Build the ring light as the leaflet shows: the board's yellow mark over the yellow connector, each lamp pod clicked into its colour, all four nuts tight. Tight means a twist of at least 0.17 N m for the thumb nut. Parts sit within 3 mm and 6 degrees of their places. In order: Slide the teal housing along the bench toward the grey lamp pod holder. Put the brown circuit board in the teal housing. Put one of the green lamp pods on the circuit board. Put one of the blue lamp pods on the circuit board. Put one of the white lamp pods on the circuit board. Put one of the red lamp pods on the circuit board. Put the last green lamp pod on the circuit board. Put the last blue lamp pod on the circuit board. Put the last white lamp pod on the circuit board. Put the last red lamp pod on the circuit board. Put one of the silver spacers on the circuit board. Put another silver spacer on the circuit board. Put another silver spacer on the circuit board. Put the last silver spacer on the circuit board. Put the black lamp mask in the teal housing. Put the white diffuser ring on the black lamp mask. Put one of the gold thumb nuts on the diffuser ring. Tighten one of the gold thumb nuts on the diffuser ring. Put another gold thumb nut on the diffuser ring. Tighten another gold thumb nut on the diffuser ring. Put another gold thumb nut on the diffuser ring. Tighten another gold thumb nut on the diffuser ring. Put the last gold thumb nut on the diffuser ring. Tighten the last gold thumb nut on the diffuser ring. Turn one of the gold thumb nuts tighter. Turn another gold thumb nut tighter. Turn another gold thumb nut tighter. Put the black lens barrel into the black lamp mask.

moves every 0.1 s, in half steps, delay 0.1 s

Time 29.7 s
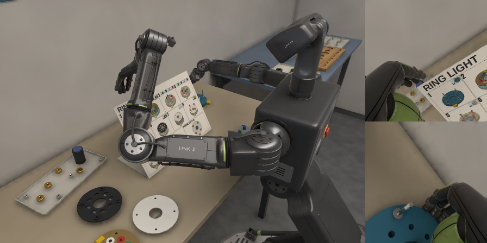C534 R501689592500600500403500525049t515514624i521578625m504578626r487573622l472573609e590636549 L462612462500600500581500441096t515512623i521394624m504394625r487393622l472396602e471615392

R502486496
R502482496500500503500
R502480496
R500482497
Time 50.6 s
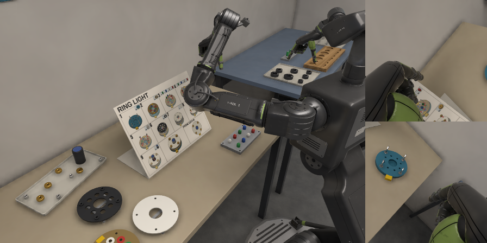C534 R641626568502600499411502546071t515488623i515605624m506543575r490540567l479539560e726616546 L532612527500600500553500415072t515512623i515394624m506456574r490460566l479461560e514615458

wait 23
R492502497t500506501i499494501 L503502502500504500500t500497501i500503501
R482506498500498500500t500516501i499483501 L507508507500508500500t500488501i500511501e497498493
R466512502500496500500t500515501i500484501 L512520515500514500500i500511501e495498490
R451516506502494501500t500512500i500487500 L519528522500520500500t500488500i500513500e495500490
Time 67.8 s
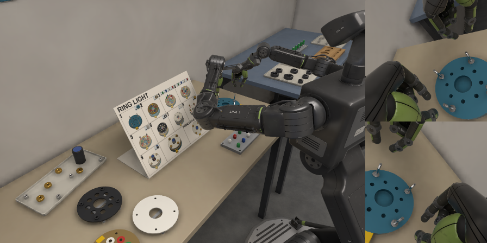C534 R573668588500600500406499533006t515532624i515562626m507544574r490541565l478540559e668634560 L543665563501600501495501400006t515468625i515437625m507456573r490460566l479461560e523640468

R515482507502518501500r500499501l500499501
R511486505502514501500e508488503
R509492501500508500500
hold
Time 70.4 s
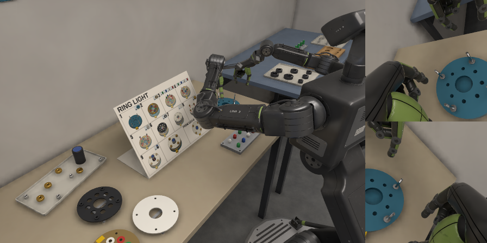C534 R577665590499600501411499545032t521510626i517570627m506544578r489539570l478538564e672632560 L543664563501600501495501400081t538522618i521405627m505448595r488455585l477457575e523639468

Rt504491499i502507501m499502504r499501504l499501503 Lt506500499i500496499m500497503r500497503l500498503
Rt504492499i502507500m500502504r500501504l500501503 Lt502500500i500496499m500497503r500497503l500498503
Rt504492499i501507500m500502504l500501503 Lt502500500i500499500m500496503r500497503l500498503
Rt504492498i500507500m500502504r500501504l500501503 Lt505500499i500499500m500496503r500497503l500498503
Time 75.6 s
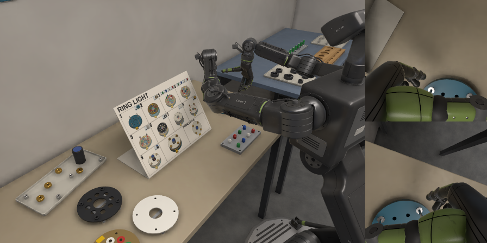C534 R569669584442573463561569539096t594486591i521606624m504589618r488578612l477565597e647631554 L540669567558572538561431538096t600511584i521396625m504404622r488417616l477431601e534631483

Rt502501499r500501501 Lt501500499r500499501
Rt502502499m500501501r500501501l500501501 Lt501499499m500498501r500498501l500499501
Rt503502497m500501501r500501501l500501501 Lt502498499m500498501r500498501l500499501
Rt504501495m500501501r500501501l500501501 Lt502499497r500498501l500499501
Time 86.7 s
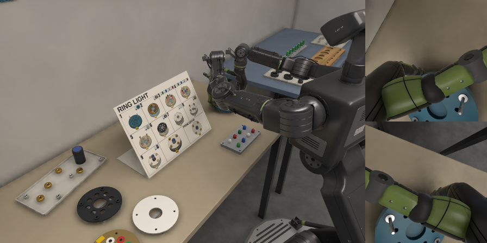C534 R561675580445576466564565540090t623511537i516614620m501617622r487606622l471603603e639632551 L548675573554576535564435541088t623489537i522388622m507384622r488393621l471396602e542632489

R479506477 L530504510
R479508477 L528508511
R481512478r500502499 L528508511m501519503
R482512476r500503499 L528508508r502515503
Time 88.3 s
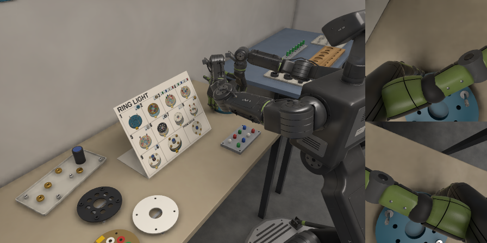C534 R562679580445576465564565541084t623511537i515601625m502618622r488605622l471603603e639633550 L548679573554576536564435541085t623489537i521391623m508388623r487395621l471396602e543634489

R491506485r499509496 L515504503r499491497
R499506490r499510496 L510502499r501500501
R505504496r499511495 L503500495r502505502
R509504497r499513495 L500498493
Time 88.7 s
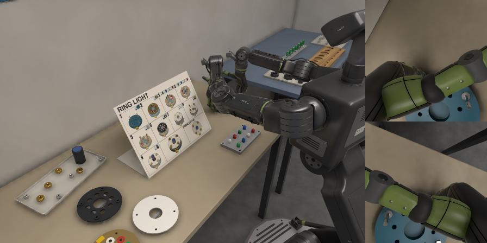C534 R562679581444575464563567540081t623511537i515598626m502615623r487605622l471603603e640634551 L547679572555575536563434540081t623489537i521394624m508392624r486388620l471396602e542635488

R510504499i498498500m500483503r500513496 L499498494i498503501m500513501r501504501
R506500499i498502499m499487502r501498502 L497496498
R500498500i498506498r501491504 L497496501i498500500m501508501
R494498501m499489501r500491504 L497496505i499501500m501508501
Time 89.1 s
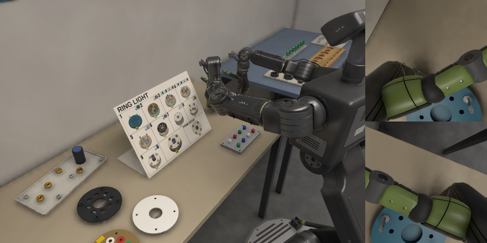C534 R564680582442573463561569539073t623511537i513592627m502606625r487615619l471603603e644636552 L545680571557573537562432539075t623489537i520398625m508400625r488393621l471396602e540636486

R492496505i500508498r500494502 L497498508
R491498506i500507499 L498498511
R490498505i500505499 L499498509
Ri501498501m500489501
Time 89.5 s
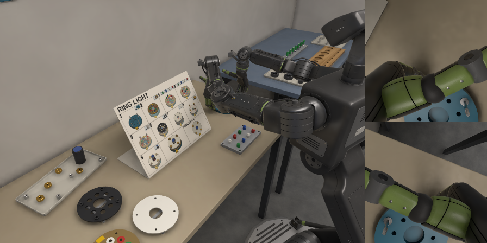C534 R564679584442573463561569539074t623511537i513597626m500603625r487607622l471603603e642634551 L544679573557573537562432539073t623489537i520400626m508402625r488393621l471396602e541634488

hold
R494500494
hold
R496500495
R499500497 L499498497
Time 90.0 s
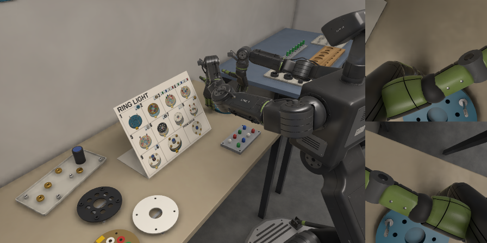C534 R564679584442573463562568539072t623511537i514595627m499602625r487607622l471603603e641634551 L543679573557573537562432539074t623489537i520399626m508402625r488393621l471396602e542634488

R503498499 L495498492
R504500500m501492501 L492498490
R506500502 L490500489
R506502502 L492502490
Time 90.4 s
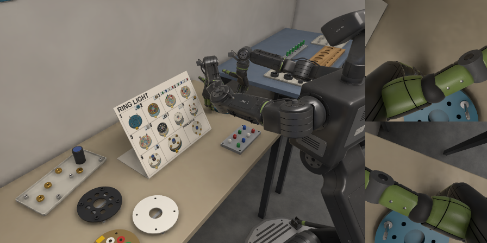C534 R565680585442572463561569539070t623511537i514595627m500597626r487607622l471603603e642634551 L542679572558573538561431539071t623489537i520400626m508405626r488393621l471396602e540634487

R505502503 L495504492
R502502504 L498504496
R499502502 L499504497
hold
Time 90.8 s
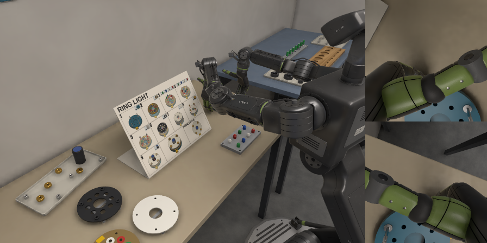C534 R565681587441572463561570539068t623511537i514594627m501593626r487607622l471603603e642634551 L541681571558572538561431539071t623489537i520400626m508405626r488393621l471396602e540635486

L502498497
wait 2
Ri503504500m500504501
Ri506509498m499513500
Ri506509498m499518498 Ll501500500
Ri504508498m500514498
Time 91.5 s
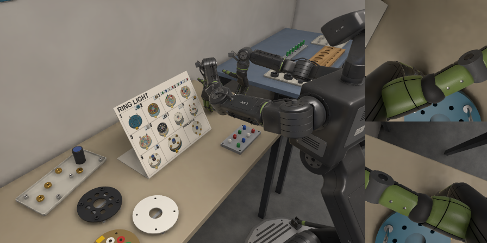C534 R565681587441572463561569539072t623511537i517598626m501598627r487607622l471603603e641634551 L541681571558572538561431539071t623489537i520400626m508405626r488393621l471396602e540635486

Rm502504499
Rm503497500
Rm504495501
Rm502497500
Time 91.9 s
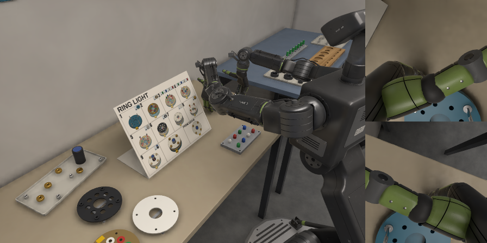C534 R565681587441572463561570539081t623511537i521605624m503608625r487607622l471603603e641634551 L541681571558572538561431539071t623489537i520400626m508405626r488393621l471396602e540635486

Rm501499500
hold
Rm500501500
hold
Li500502500m497501500
Li501497499m496492500
Li501496499m497489500
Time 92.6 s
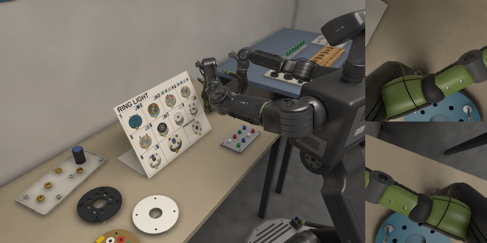C534 R565681587441572463561570539080t623511537i521605624m504606625r487607622l471603603e642634551 L541681571558572538561431539071t623489537i520401626m507406626r488393621l471396602e540635486

Li501497499
Li500498500m499495499
hold
Li500499500
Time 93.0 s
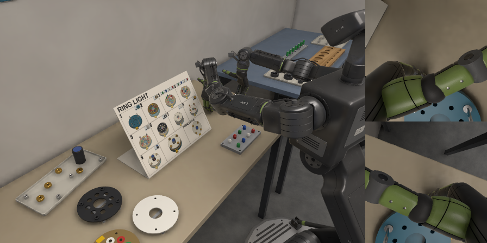C534 R565681587441572463561570539080t623511537i521605624m504606625r487607622l471603603e642634551 L541681571558572538561431539079t623489537i521396625m504394625r488393621l471396602e540635486

Li500498499
hold
hold
Li501500500
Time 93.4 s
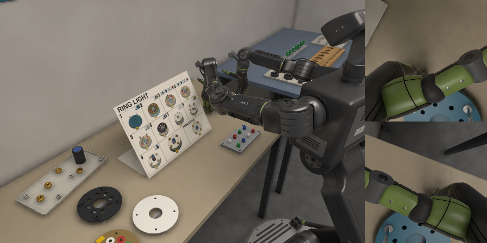C534 R565681587441572463561570539080t623511537i521605624m504606625r487607622l471603603e642634551 L541681571558572538561431539080t623489537i521394624m504394625r488393621l471396602e540635486

Li500501501
hold
Li500499500
R498498496 L507496500i500499500
R494498494 L511494502
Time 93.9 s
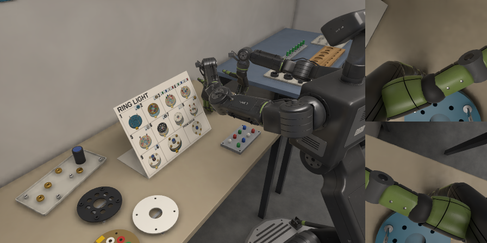C534 R565681587441572463561570539080t623511537i521605624m504606625r487607622l471603603e642634551 L541681571558572538561431539080t623489537i521395624m504394625r488393621l471396602e540635486

R493496493 L513494506
R493496493 L513496509
R494498491 L511498509
L507498507
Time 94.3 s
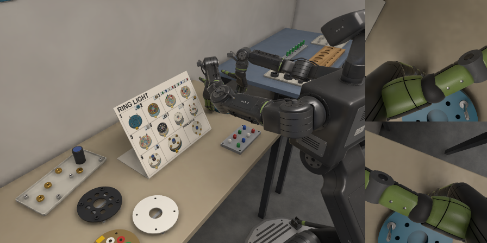C534 R563681586441572463561570539080t623511537i521605624m504606625r487607622l471603603e640634550 L543680573558572538561431539080t623489537i521394624m504394625r488393621l471396602e542634488

R500498496
hold
Rm499499500 Lm500501501
Rm499498501 Lm501502502
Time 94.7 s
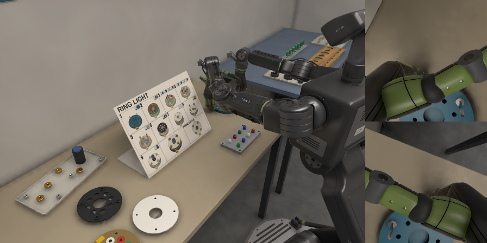C534 R562681585441572463561569539080t623511537i521605624m504607625r487607622l471603603e639634550 L544681574558573538561431539081t623489537i521394624m504393625r488393621l471396602e543634489

L502498497m501503502
Lm501504501
Rm500497500
L505498496m500504499
Lm499504499l501499500
Lm498504498
Lm497503499l501500500
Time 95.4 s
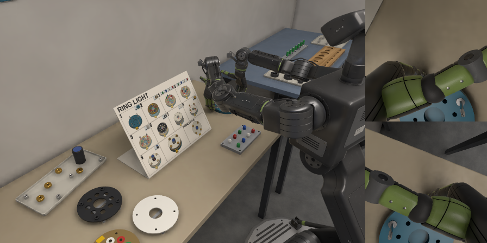C534 R562681585441572463561569539080t623511537i521605624m504606625r487607622l471603603e639634550 L544681574558573538562431539080t623489537i521394624m505394625r488393621l471396602e543634489

Rm501498500 Lm498503501
R502496494 Lm498502503
R498496492m501498501 L506498499m500503504
R497498493m500498501 L507498500
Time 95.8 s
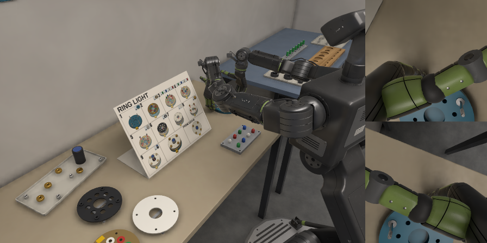C534 R562681585441572463561569539080t623511537i521605624m505607625r487607622l471603603e639634550 L544680574557573538562431539080t623489537i521394624m503394625r488393621l471396602e543634489

R496498495m499497502 L510498499m502503503
R495498492m498495502r500499500 L510500499m502505501
R499498487m497493502r500498500 L510500495m502507500
R500500481m497491501r501496501 L511500490m501505499r500501501
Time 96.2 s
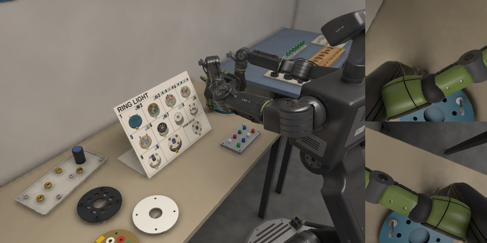C534 R562681585442572463561569539081t623511537i521605624m505609625r487608621l471603603e639634550 L545680574557573537562432539081t623489537i521394624m505391626r488393621l471396602e544633489

R500500474m497489501r501495501 L514500485m499505499
R502498468m497488501r500495502 L516498479m497506499
R502498463m497487501 L517498473m494509500r500502501
R502498463r500497502 L518498471m493512501r500504501
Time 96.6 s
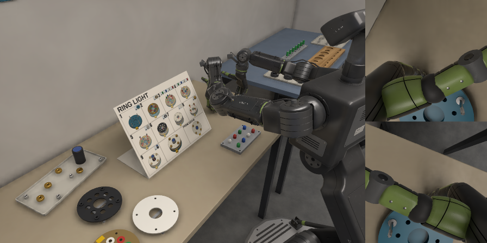C534 R563681581442573464561568540080t623511537i521605624m503607625r487606622l471603603e642636551 L546681571557574537562432539082t623489537i521394624m506391624r487391621l471397603e540637486

R503498462m499488501r501498501 L517496473m493514503r500506501
R503496462m501488501r502499500 L517496473m496512504r501508501
R502496463m502489502r502499500 L519496474m500510504r502509501
R501496462m502489502r502499499 L519496474m505511504r503508501
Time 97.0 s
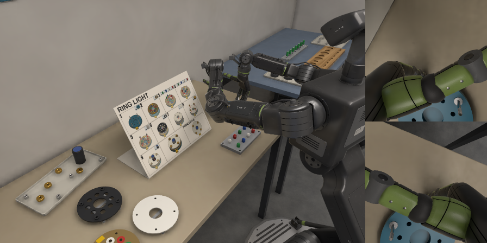C534 R565681575442573464561568540080t623511537i521605624m504606625r488607622l471603603e646640552 L548681565556574537562432539081t623489537i521394624m499392625r486394621l471397603e536641481

R503498462 L519496474m508512503r504506502
R503498462m499488503r499497500 L519496474m509513502r503504502
R502498461m497487503r497496501 L519498474m507514501r500502502
R502498461m496486503r495496502 L519498474m503511500r496500502
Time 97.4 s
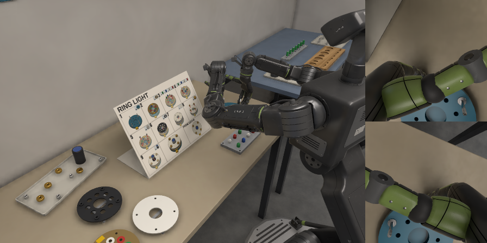C534 R567681569442573464561568540081t623511537i521605624m506608625r489607621l471603603e650643552 L550681558556574537563433539080t623489537i521394624m509394626r491395622l471397603e532645476

R503500462m495483502r495496503 L517496473m497509500r492498501
R502500463m495483501r497496503 L518496476m491508500r490498500
R500498467r501497502 L516496479m491509500r492500498
R498498473m500486501r505499500 L515496484m492511500r497498497
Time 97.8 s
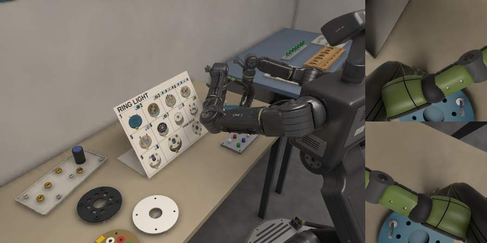C534 R569681563442573464562568540080t623511537i521606624m501605626r483605623l471603603e652646552 L551681553556574537562432539081t623489537i521394624m505391624r482391622l471397603e530647472

R499498480m503488500r508500499 L514498490m494515501r504497497
R498496484m506490500r509502497 L512498493m497516503r510502499
Rm507492500r507504496 L511496498m502514503r508504501
Rm506493501r502503496 Lm507512504r503504502
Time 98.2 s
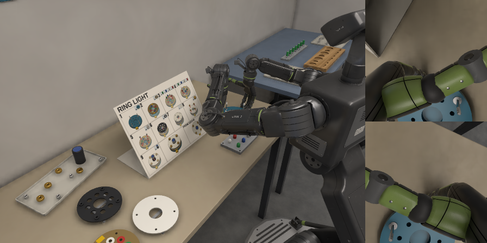C534 R569681560442573463561568539080t623511537i521605624m505605625r492607621l471603603e653647552 L552681550557574537562432539081t623489537i521394624m499391624r487390619l471397603e529649470

Rm503494502r497501500 Lm509512504r500502502
Rm498494503r494499502 Lm509513504r499502502
R500496500m493494504r495498503 L505498503m508515503r498504502
R507496504498500503500m491493504 L500496500503500495500m503517502r498505502
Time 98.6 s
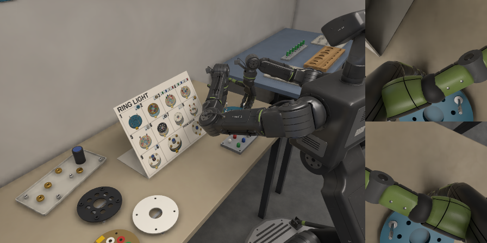C534 R569681560442573463561569539081t623511537i521606624m508607625r489609620l471603603e653647552 L552680550557574537562432539081t623489537i521394624m508392626r488392621l471397603e529649470

R511494505498498503500m491492502 L498492496505502496500m498514501r498506502
R516490505499496502500m492493500 L497488493504504498500m492510500e488492492
R519476503501492498500m496499498 L499476490502508501500m491505499r501500500e485476497
R521462504503488495500m502505496 L503460488498514506500m491498498r501497499e484460506
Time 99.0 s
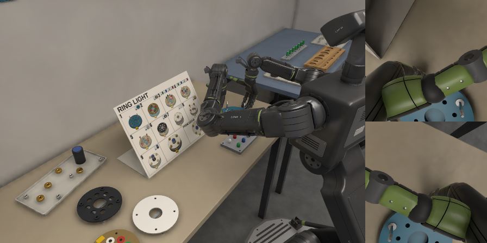C534 R571679562442572462560569540078t623511537i521606624m498601627r486607622l471603603e655647553 L551679549559572537562431537076t623489537i521394624m505401626r486398623l471397603e527648468

R523450508507482493500m505505498e506450520 L506446487496518509500m494491497r501496498e485442512
R528442508509478489500e513428525 L505438484494522513500m501492499e485430512
R532438509509476489500e515422524 L503438481493526515500m504495500e486426507
R537446505509476489500m501500500e520428520 L503448473496528514500e486436500
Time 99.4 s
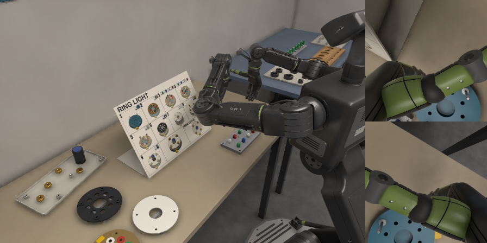C534 R577668564453578458557563553080t623511537i521606624m503606625r488607622l471603603e657637557 L552667546557578526573438529080t623489537i521394624m500394624r487393621l471397603e523636470

R537456502512474493500e526438515 L503460473499530513500m503500501e485448493
R533466497514470497500e528450511 L502472478501530513500e488456490
R533476497514470497500e531460508 L500480481503530514500e487462487
R535480497513470499500e536462507 L499484480506530513500e486462484
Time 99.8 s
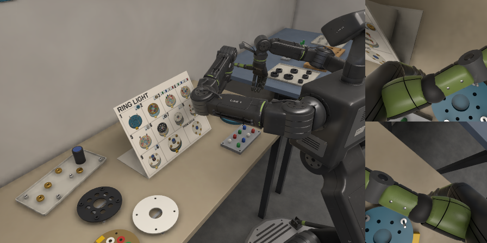C534 R585660564466584457547555569080t623511537i521606624m504606625r488607622l471603603e663623560 L552660540553584513583446511080t623489537i521394624m504394625r487393621l471397603e520624468

R538482496513470499500e542464505 L500486478504530512500
R540484493514470500500 L498486477504530512500
R543488492513470499500e541484503 L497490475506530513500
R543488492513470499500 L497490475506530513500
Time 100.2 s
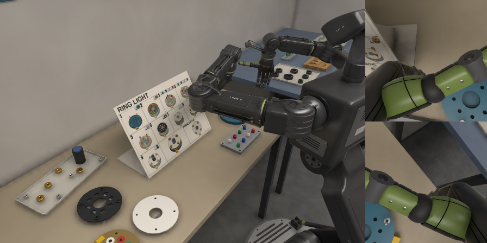C534 R594657563476588460530546583080t623511537i521606624m504606625r488607622l471603603e672616562 L551658536546589505588455489080t623489537i521394624m504394625r487393621l471397603e517618464

R540486493514470500500 L498490473504530512500
R540488493514470500500 L498490473504530512500
R542488494514470497500 L498490473506530513500
R542486494514470497500 L498490473506530513500
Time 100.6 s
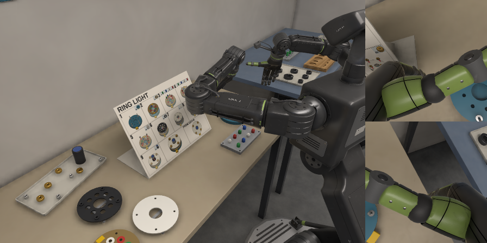C534 R604655562487593466507535593080t623511537i521606624m504606625r488607622l471603603e685614562 L550656529536593498587466464080t623489537i521394624m504394625r487393621l471397603e513617457

R540486493513470499500 L498490473504530512500
R541486491513470499500 L497490475504528512500e488490471
R543486492513470499500e551494490 L500492474504530512500
R543484492513470499500 L500492471504530512500
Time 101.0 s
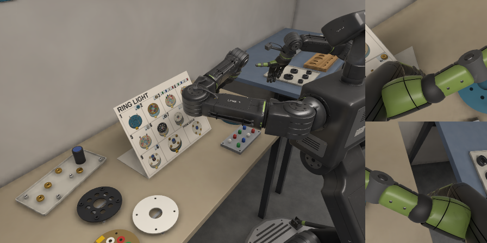C534 R612653561494596472488527596080t623511537i521606624m504606625r488607622l471603603e692613560 L550655524527596494581474447080t623489537i521394624m504394625r487393621l471397603e511615453

R541484491514470500500 L498490473506530513500
R539486492514470500500 L497492475504530512500
R537486491513470499500 L497492475504530512500
R538488486513470499500 L495492475506528513500
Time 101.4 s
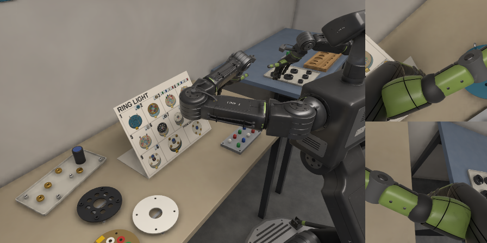C534 R621649560500598482466516593080t623511537i521606624m504606625r488607622l471603603e704612557 L549653518516598493568484428080t623489537i521394624m504394625r487393621l471397603e509614446

R536488485513468499500 L495494475505530510500
R534488484512468500500 L494494477505530508500
R530490483509470501500 L492494478506530506500
R525492483505468503500 L491496477505532503500
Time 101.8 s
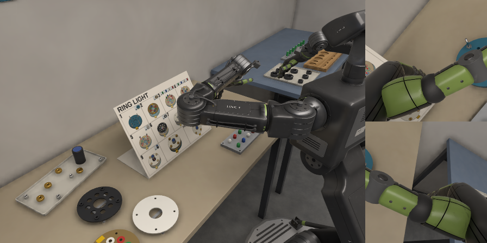C534 R629647557503600492445508583080t623511537i521606624m504606625r488607622l471603603e715613553 L547652513507600494551492414080t623489537i521394624m504394625r487393621l471397603e507615438

R521492482502468504500 L488496478503532502500
R519494481501468503500 L486496481504532500500
R519494481502468504500 L488496482504532500500
R519494481502468504500 L485498483504532500500
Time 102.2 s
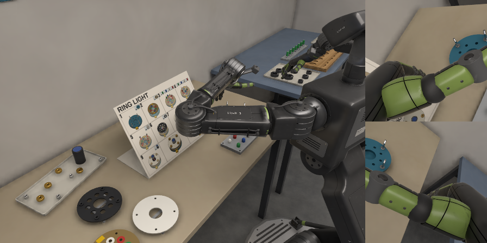C534 R633646554502600495426505567080t623511537i521606624m504606625r488607622l471603603e725614547 L545652509504600496528495404080t623489537i521394624m504394625r487393621l471397603e506616426

R517494480503466502500 L485498483504532500500
R519494479503466502500 L483498482504532500500
R519496479502468504500 L483498482504532500500
R517496478501468503500 L485498483504532500500
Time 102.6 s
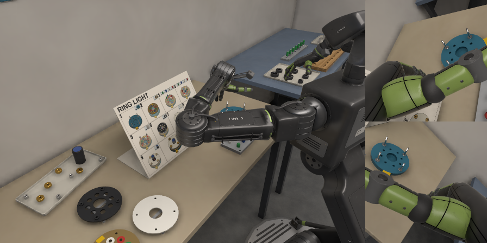C534 R637645550501600498411502546080t623511537i521606624m504606625r488607622l471603603e732615540 L541652506503600499503499400080t623489537i521394624m504394625r487393621l471397603e506618416

R516496479501470503500 L486498484503530502500
R515494484501474503500 L488498485503526502500
R512496489501480503500 L492498490503520499500
R507496493502488501500 L493500493500512500500
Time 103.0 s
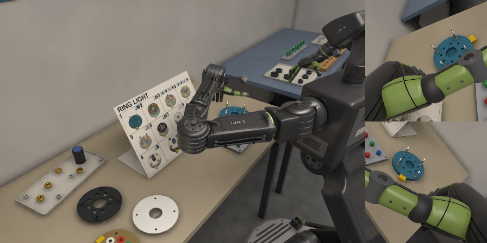C534 R640644545499600499403499526080t623511537i521606624m504606625r488607622l471603603e737616535 L538651502502600501482501402080t623489537i521394624m504394625r487393621l471397603e507619409

R503498495500494500500 L496500495500506500500
L499498497
hold
hold
hold
